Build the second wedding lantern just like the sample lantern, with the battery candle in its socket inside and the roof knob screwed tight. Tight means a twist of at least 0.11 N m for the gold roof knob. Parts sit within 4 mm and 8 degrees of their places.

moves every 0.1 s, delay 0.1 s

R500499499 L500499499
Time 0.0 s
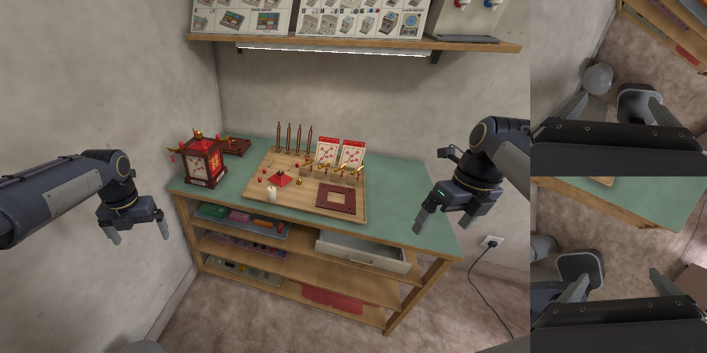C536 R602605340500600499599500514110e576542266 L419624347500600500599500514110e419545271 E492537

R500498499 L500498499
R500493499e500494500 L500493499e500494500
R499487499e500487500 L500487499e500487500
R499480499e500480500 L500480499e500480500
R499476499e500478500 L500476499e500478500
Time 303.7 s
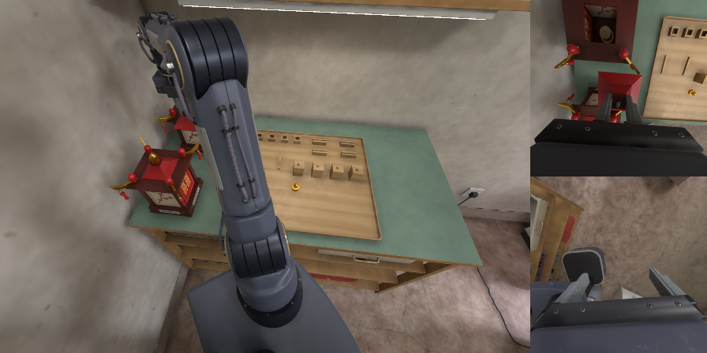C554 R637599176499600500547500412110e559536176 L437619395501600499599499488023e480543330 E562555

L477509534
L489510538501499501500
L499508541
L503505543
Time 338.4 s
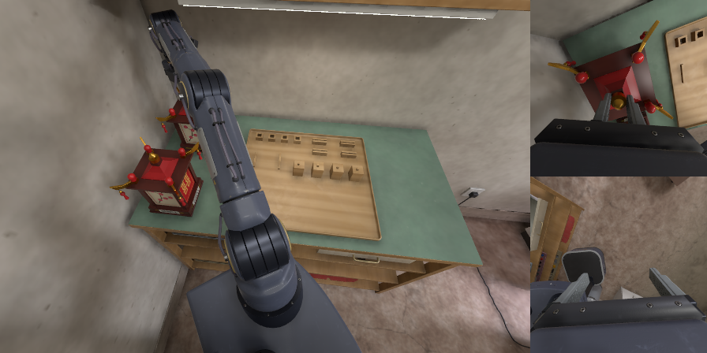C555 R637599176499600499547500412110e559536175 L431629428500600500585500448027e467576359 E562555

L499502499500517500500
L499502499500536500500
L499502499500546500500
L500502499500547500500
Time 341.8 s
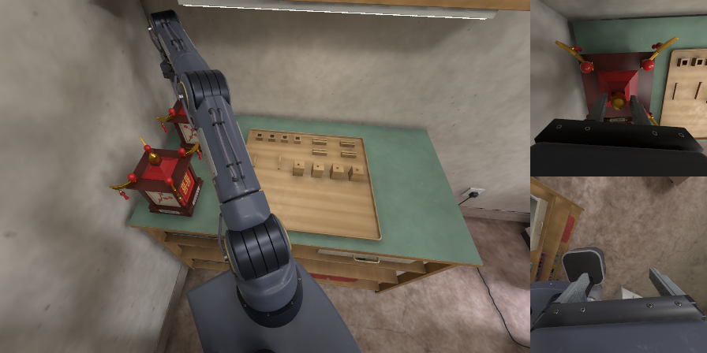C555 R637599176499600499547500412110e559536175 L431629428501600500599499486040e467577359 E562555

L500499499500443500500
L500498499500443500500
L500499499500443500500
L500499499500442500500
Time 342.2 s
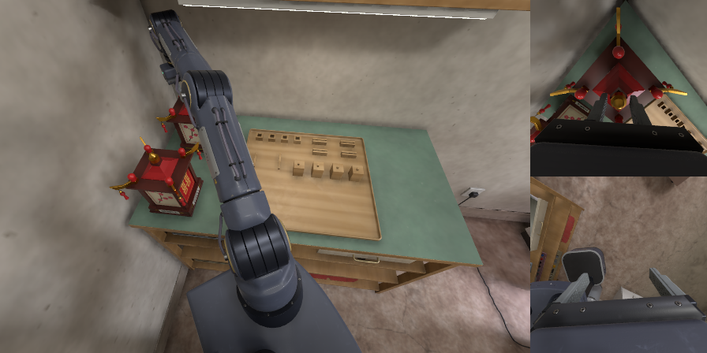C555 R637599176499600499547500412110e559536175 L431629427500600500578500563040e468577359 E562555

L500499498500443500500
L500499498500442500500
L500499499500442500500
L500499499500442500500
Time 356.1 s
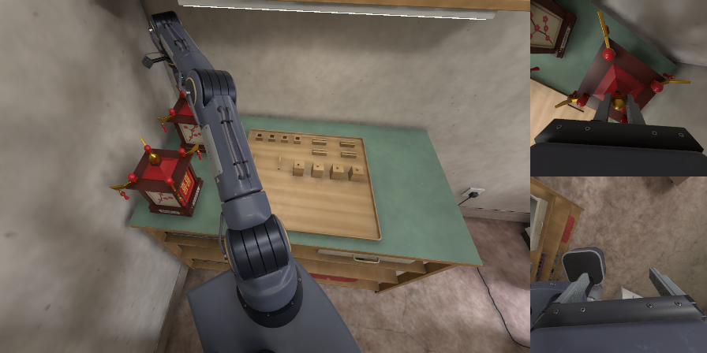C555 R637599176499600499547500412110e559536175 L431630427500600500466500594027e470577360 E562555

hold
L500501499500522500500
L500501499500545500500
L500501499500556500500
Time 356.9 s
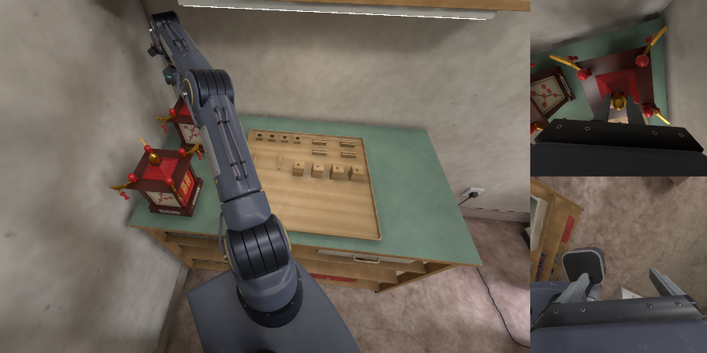C555 R637599176499600499547500412110e559536175 L431630427500600500545500589027e469576359 E562555

hold
L500501499500522499500
L500501499500545500500
L499501499500556500500
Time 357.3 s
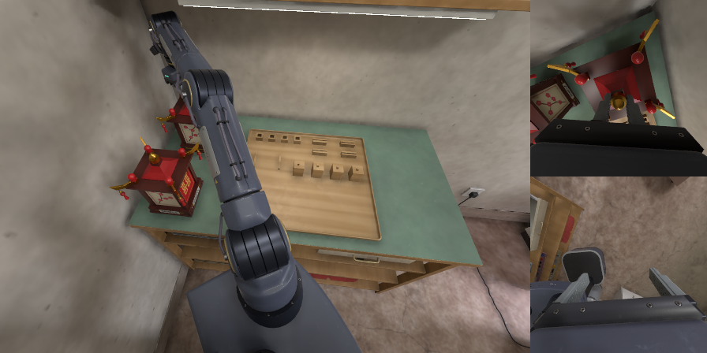C555 R637599176499600499547500412110e559536175 L431630427500600500570499571027e468576359 E562555

L500501499500554500500
L500501499500535500500
L500501499500515500500
hold
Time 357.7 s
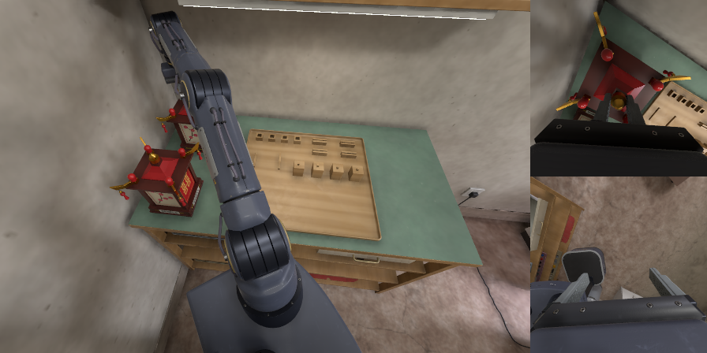C555 R637599176499600499547500412110e559536175 L431630427500600500596500528027e468576359 E562555

hold
L500501499500522500500
L500501499500545500500
L500501499500556500500
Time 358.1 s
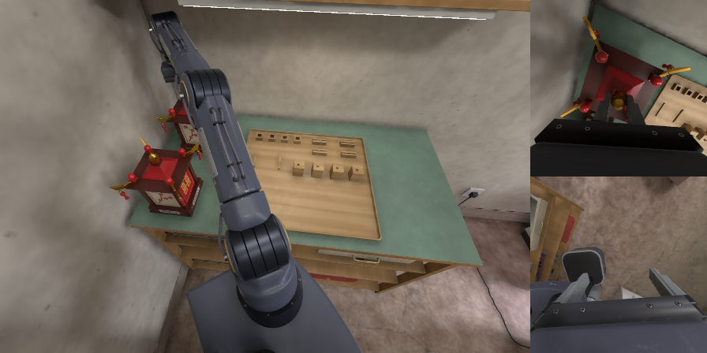C555 R637599176499600499547500412110e559536175 L431630428500600500600500508027e468576359 E562555

L499501499500554500500
L499501499500535500500
L500501499500515500500
hold
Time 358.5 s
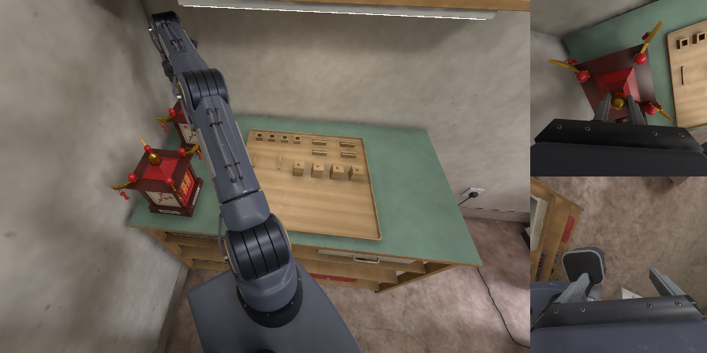C555 R637599176499600499547500412110e559536175 L431630428500600500586500449027e467576358 E562555

hold
hold
L500501499499522500500
L500501499499545500500
L500501499500557500500
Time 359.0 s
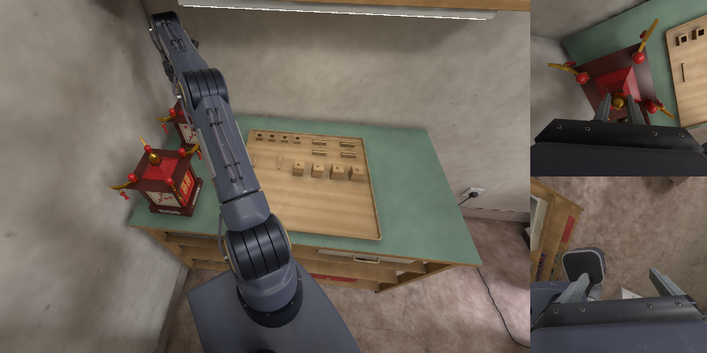C555 R637599176499600499547500412110e559536175 L431630428500600500580500440027e466576358 E562555

L500501498500554499500
L500501498500536500500
L500501499500514500500
hold
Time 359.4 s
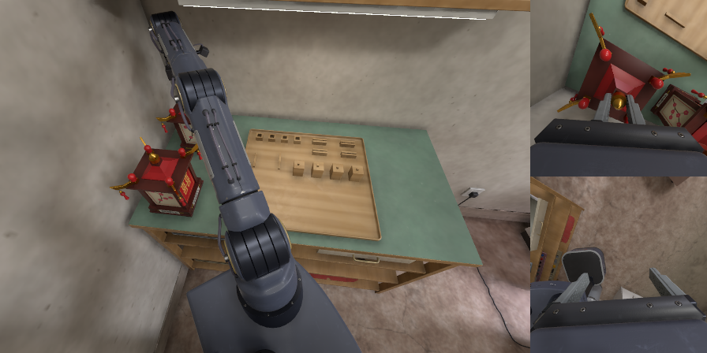C555 R637599176499600499547500412110e559536175 L431630428500600500523500403027e466576357 E562555

hold
L499501499500522500500
L499501499500545500500
L499501499500556500500
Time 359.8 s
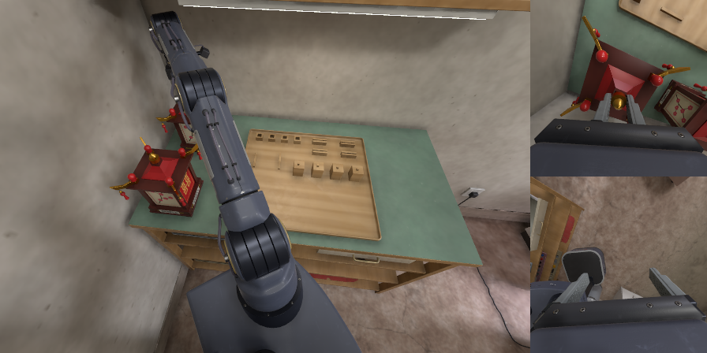C555 R637599176499600499547500412110e559536175 L431630428500600500509500400027e465576357 E562555

L500501499500553500500
L500501499500534500500
hold
L500501499500502500500
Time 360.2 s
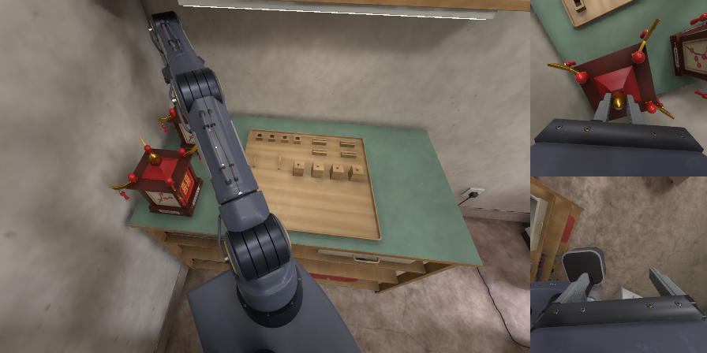C555 R637599176499600499547500412110e559536175 L431630428500600500443500418027e464575357 E562555

hold
hold
L499500499
L499499499500500500513
hold
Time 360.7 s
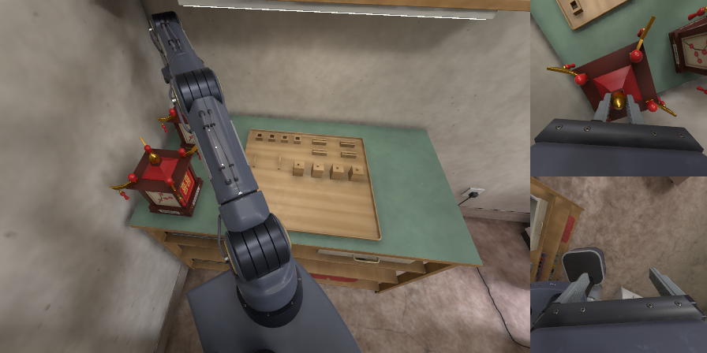C555 R637599176499600499547500412110e559536175 L431630428500600500442500418027e464575357 E562555

hold
hold
L500498499
hold
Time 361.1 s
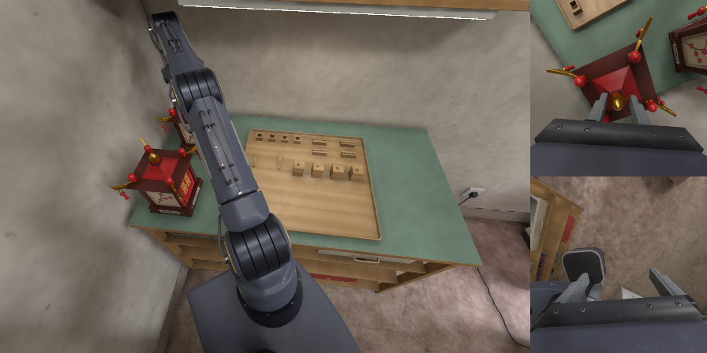C555 R637599176499600499547500412110e559536175 L431630428500600500442500418040e464576357 E562555

L500498499500496500500
L500499499500478500500
L500499499500458500500
L500499499500446500500
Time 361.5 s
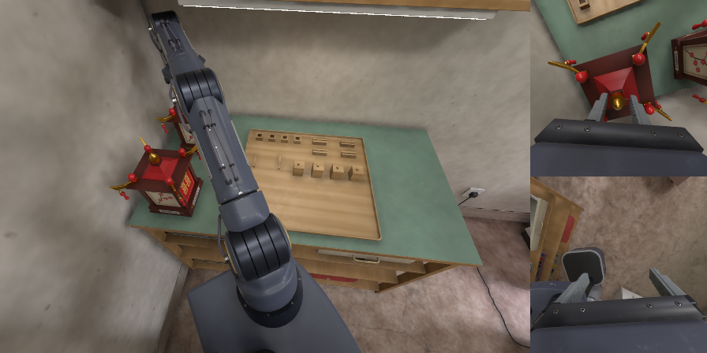C555 R637599176499600499547500412110e559536175 L431630428500600500460500409040e464576357 E562555

L500499499500445500500
L501500499500445500500
L500500499500445500500
L500499499500445499500
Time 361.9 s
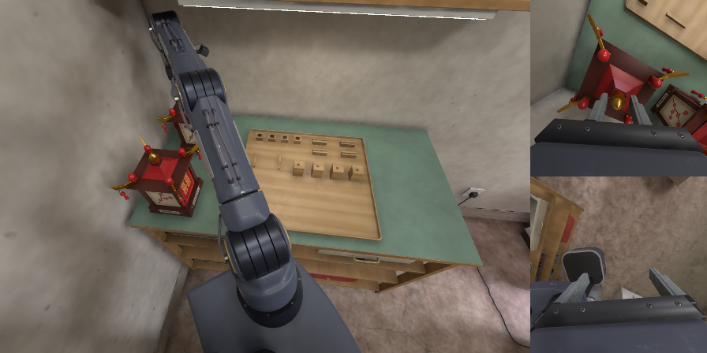C555 R637599176499600499547500412110e559536175 L431630428500600500536500407040e466576357 E562555

L500499498500445499500
L500499498500445500500
L500499499500446500500
L500499499500444500500
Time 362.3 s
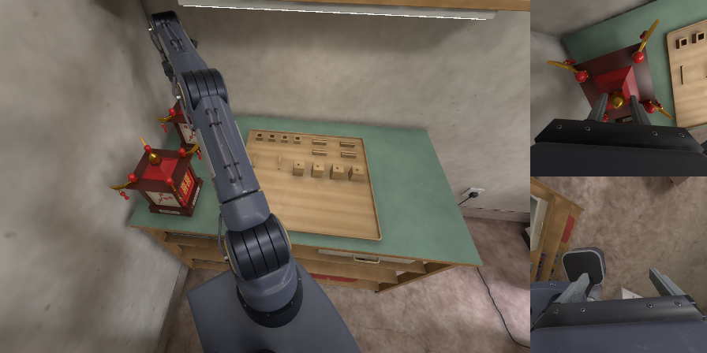C555 R637599176499600499547500412110e559536175 L431630427500600500591500460040e466576358 E562555

L500499499500445500500
L500499499500444500500
L500499499500444500500
L500500499500444499500
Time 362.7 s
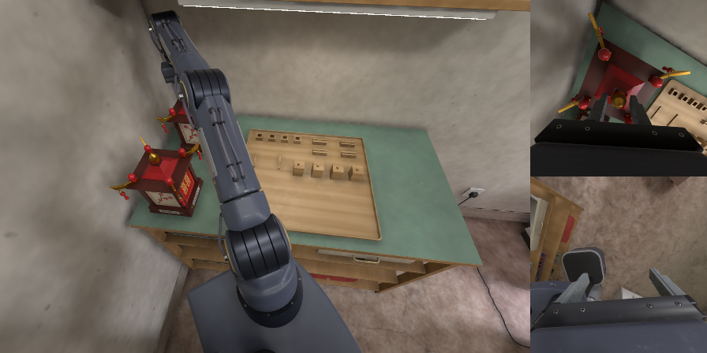C555 R637599176499600499547500412110e559536175 L431630427500600500590500544040e468576359 E562555

L500499499500444499500
L499499499500445500500e505502503
L500499499500446500500
L500500499500445500500
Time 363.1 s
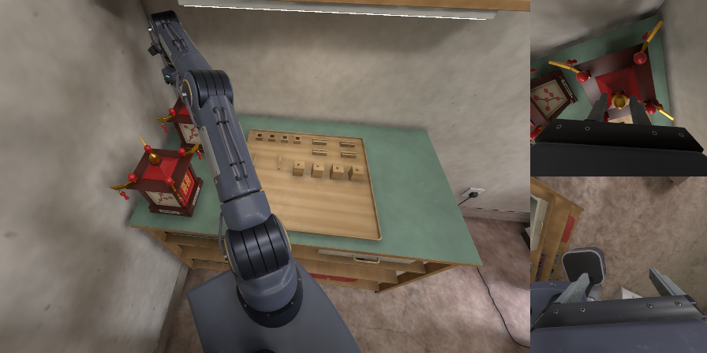C555 R637599176499600499547500412110e559536175 L431630427500600500541500591040e469577359 E562555

L499499499500444500500
L500499499500444500500
L500498499500446500500
L500499499500445500500
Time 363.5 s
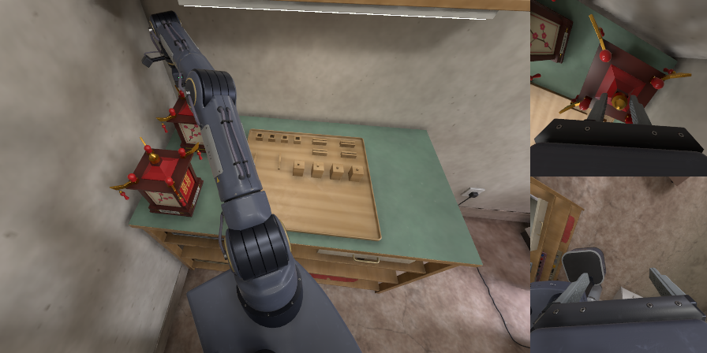C555 R637599176499600499547500412110e559536175 L431630427500600500464500593040e470577360 E562555

L500499499500448500500
L500499499500467500500
L500498499501487500500
hold
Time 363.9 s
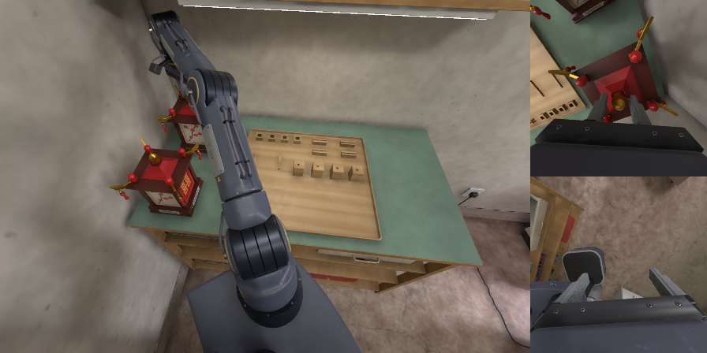C555 R637599176499600499547500412110e559536175 L431630427500600500418500558040e471577360 E562555

hold
hold
L499500499500500500497
hold
hold
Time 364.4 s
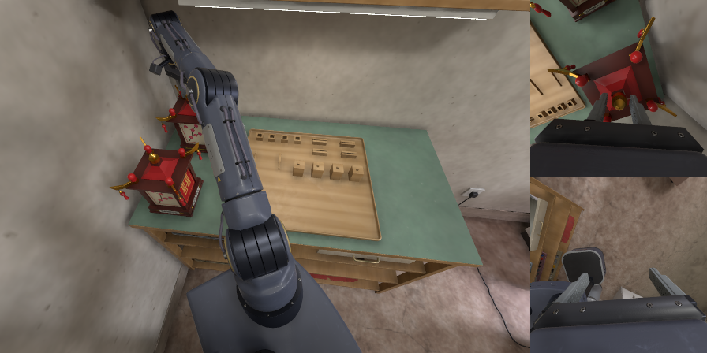C555 R637599176499600499547500412110e559536175 L431630427500600501418500557040e471577360 E562555

hold
hold
L500498499500500500497
hold
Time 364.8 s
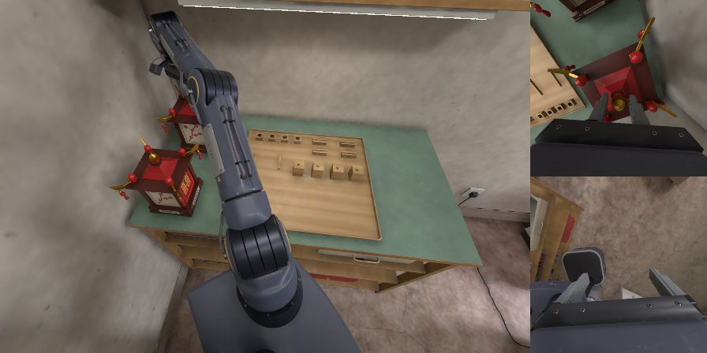C555 R637599176499600499547500412110e559536175 L431630427500600501418500557034e471577360 E562555

L500499499500500500497
hold
L500499499500500500497
hold
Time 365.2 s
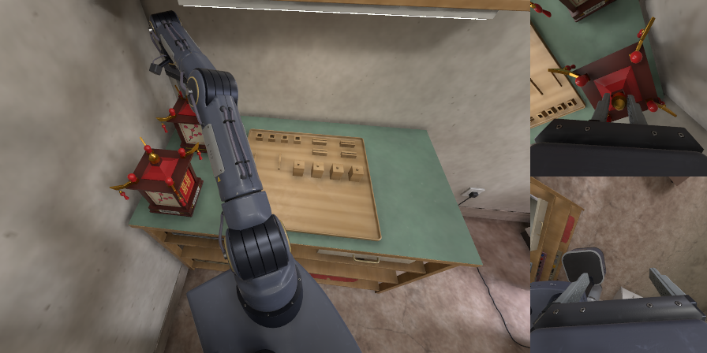C555 R637599176499600499547500412110e559536175 L431630427500600501418500557028e471577360 E562555

L500499499500500500497
hold
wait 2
L500500498
L500501498500504500500
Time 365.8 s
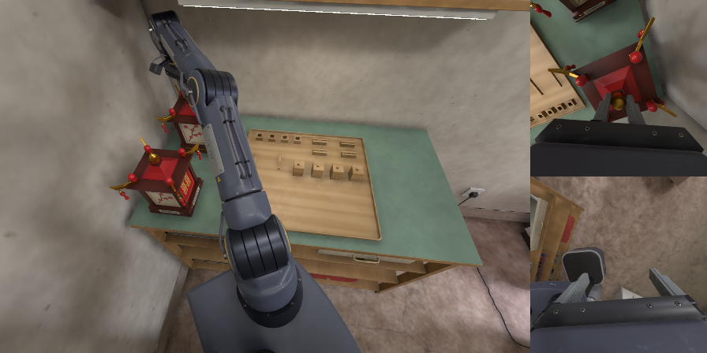C555 R637599176499600499547500412110e559536175 L431630427500600501418500557027e471577360 E562555

L500501499500523500500
L500501499500544500500
L499501499500556500500
L499501499500554500500
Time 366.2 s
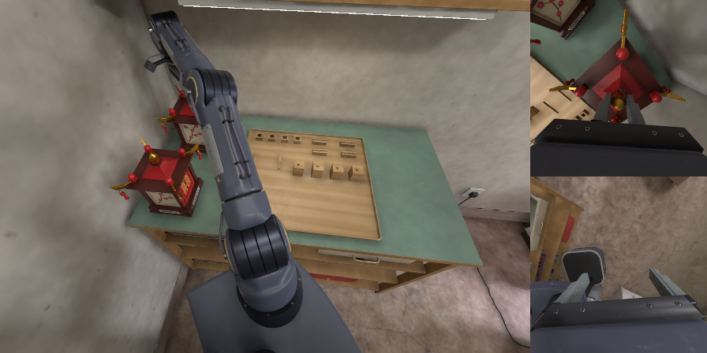C555 R637599176499600499547500412110e559536175 L431630427500600501456500590027e470577360 E562555

L500501499500535500500
L500501499500514500500
hold
hold
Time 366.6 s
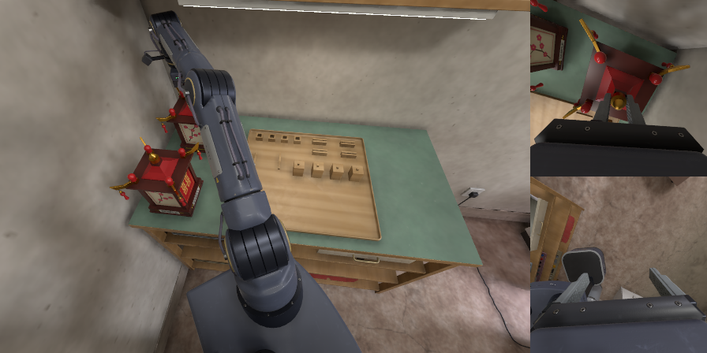C555 R637599176499600499547500412110e559536175 L431630427500600501486499599027e470577360 E562555

L500501499500523500500
L500501499500546500500
L500501499500557500500
L500501499500555500500
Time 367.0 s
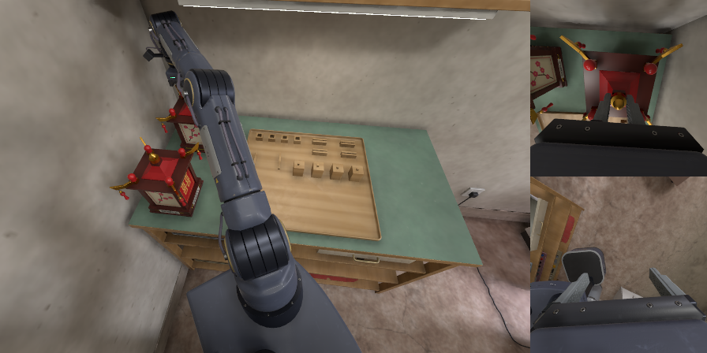C555 R637599176499600499547500412110e559536175 L431630427500600500525499597027e469576359 E562555

L500501499500536500500
L500501499500515500500
hold
hold
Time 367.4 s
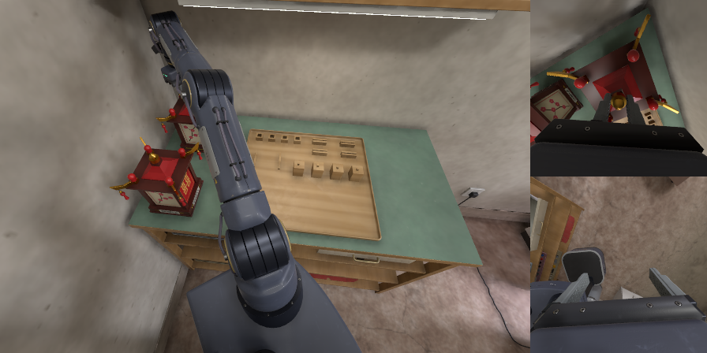C555 R637599176499600499547500412110e559536175 L431630427500600500563499578027e469576359 E562555

L500501499500523500500
L499501499500546500500
L499501499500557500500
L500501499500555500500
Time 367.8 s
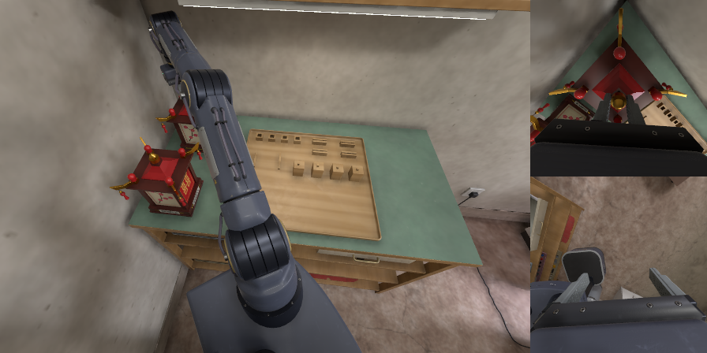C555 R637599176499600499547500412110e559536175 L431630427501600500593499538027e468576359 E562555

L500501498500536500500
hold
hold
L500501499
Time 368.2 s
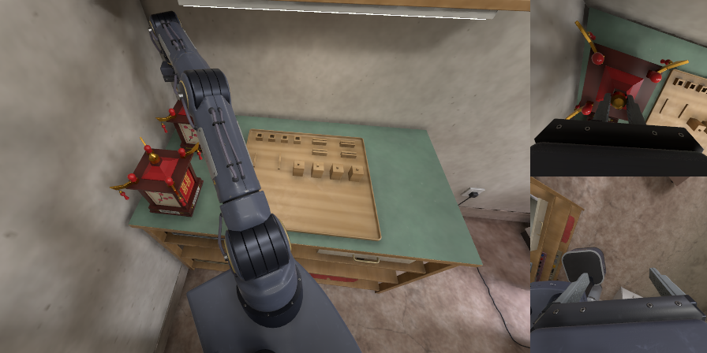C555 R637599176499600499547500412110e559536175 L431630427501600500600499507027e467576358 E562555

L500501499499501500496
L500501499499504500500
L500501499500507500500
L500502499500509500500
L500502499500509500500
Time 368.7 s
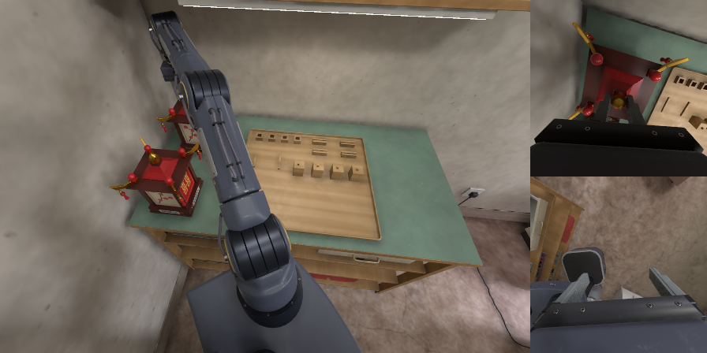C555 R637599176499600499547500412110e559536175 L431630427500600500600500503027e467576359 E562555

hold
hold
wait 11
L500502499500501499504
hold
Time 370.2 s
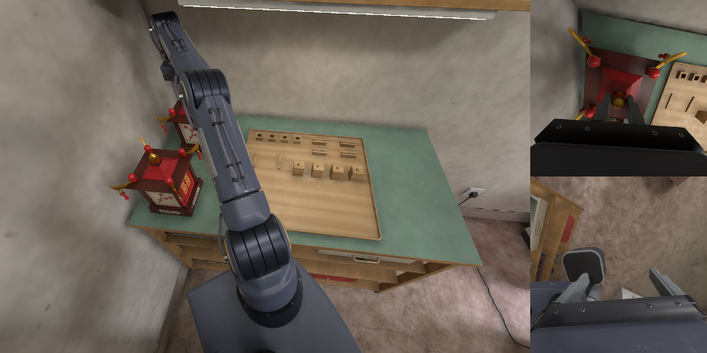C555 R637599176499600499547500412110e559536175 L431630428500600500600500496027e467576358 E562555

L500502499500503500500
L500502499499505500500
L500502499499507500500
L500502499500507499500
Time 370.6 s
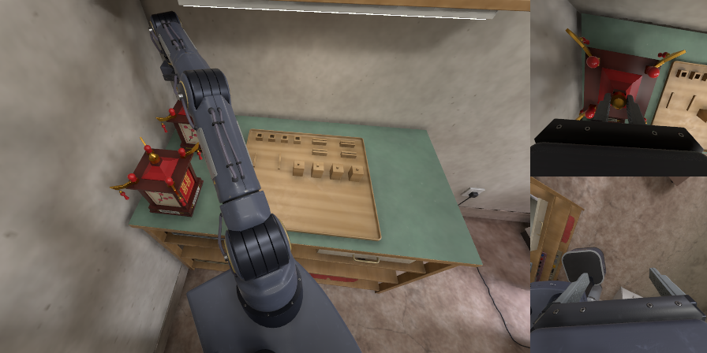C554 R637599176499600499547500412110e559536175 L431630428500600500600500492027e467576359 E562555

hold
hold
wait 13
L500501499500501500490
hold
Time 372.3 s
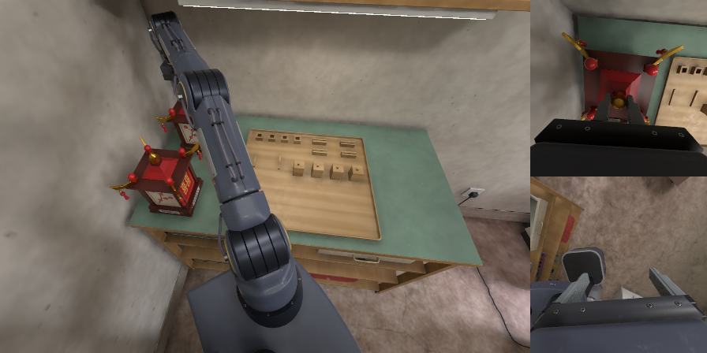C555 R637599176499600499547500412110e559536175 L431630428501600500599499487027e467576358 E562555

hold
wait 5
L500501499499502500500
hold
L500501499500502500500
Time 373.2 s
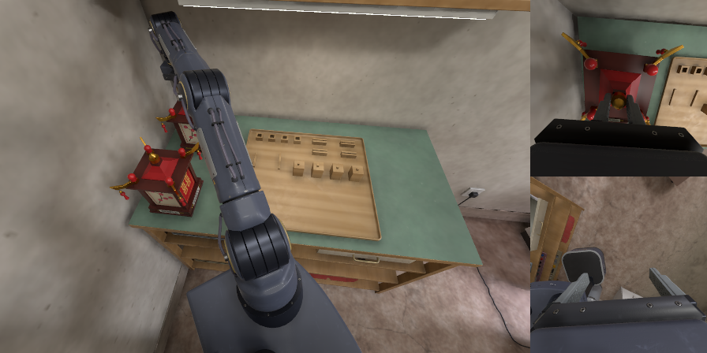C555 R637599176499600499547500412110e559536175 L431630428500600500599500486027e467576358 E562555

hold
hold
hold
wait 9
L500502499500502500500
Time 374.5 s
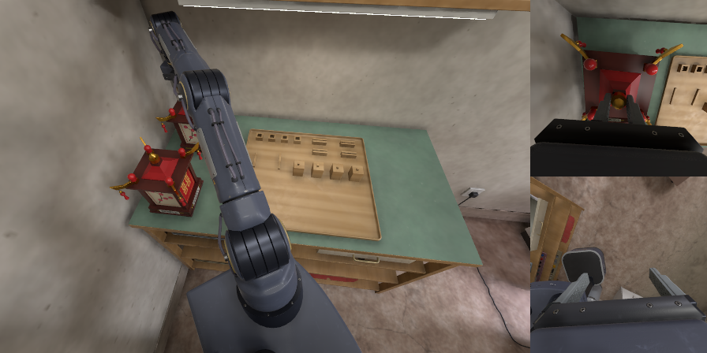C555 R637599176499600499547500412110e559536175 L431630428500600500599500485027e467576358 E562555

L500502499500504500500
L500502499500504500500
L500502499500504500500
hold
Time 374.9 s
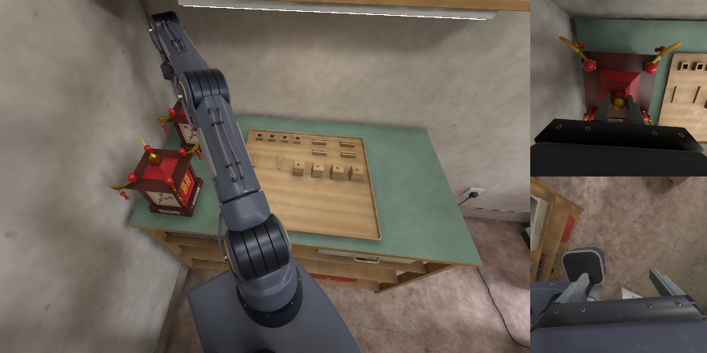C555 R637599176499600499547500412110e559536175 L431630428500600500598500480027e467576358 E562555

hold
hold
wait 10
L500502499499505500500
L500502499499509500500
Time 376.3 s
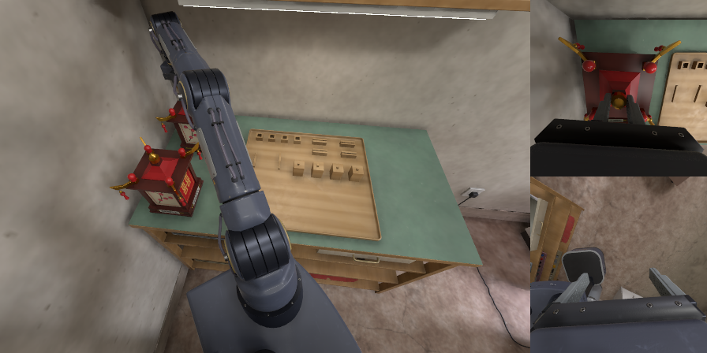C555 R637599176499600499547500412110e559536175 L431630428500600500598500478027e467576358 E562555

L500502499500511500500
L500502499500510500500
L500502499500510499500
L500501499500510499500
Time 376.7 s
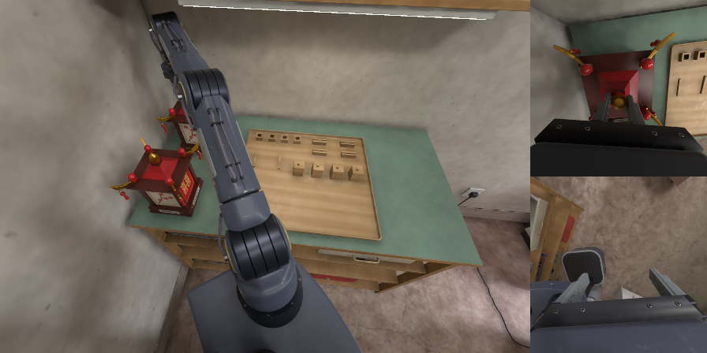C554 R637599176499600499547500412110e559536175 L431630428500600500594500467027e467576358 E562555

L500501499500508500500
hold
hold
hold
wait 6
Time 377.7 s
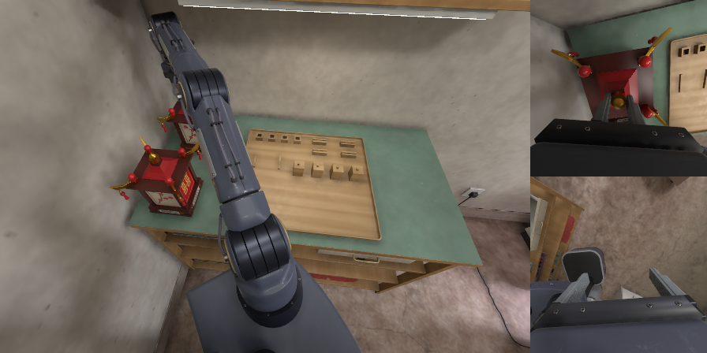C555 R637599176499600499547500412110e559536175 L431630428500600500592500462027e467576358 E562555

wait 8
L501500500499502500500
L501499500499501500521
hold
hold
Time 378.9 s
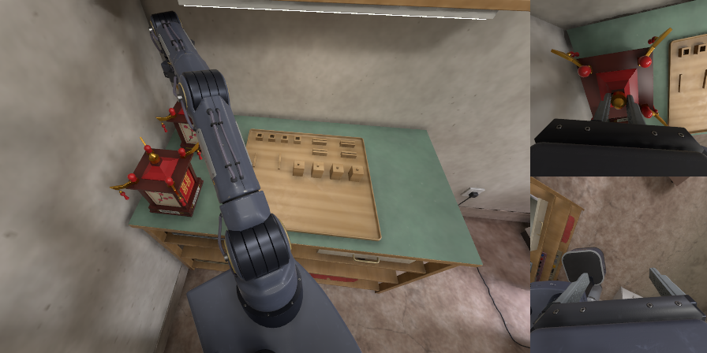C555 R637599176499600499547500412110e559536175 L431630428500600499593500462027e467577358 E562555

hold
hold
hold
hold
